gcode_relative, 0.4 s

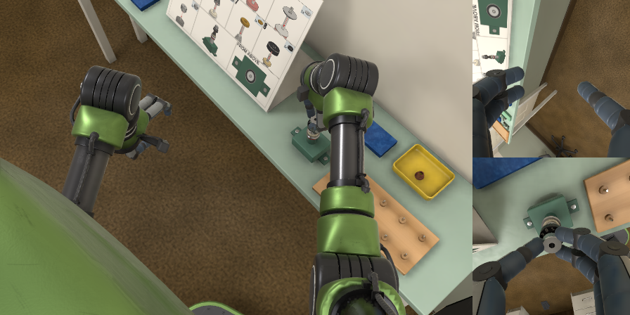R 578 25 1002, -1 -1 -100, -62 -79 1, 10, tips 0 -15 145, 12 13 145, -12 11 145. L 393 299 1046, 57 7 -82, -82 10 -56, 60, tips 0 39 146, 12 -38 146, -12 -38 146. Base. Camera 71 -119 1867, 36 26 -89, 47 -88 -6

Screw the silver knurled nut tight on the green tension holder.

T1 G91 G1 X0.5 Y0.7 Z-0.3 A0.3 B0.0 C9.4 S16.0
T1 M100 (thumb) 0.0 -18.9 6.8
T1 M100 (index) 0.0 14.3 4.1
T1 M100 (middle) 0.0 13.6 4.3
T2 G91 G1 X0.0 Y0.0 Z0.0 A0.0 B0.0 C0.0 S60.2
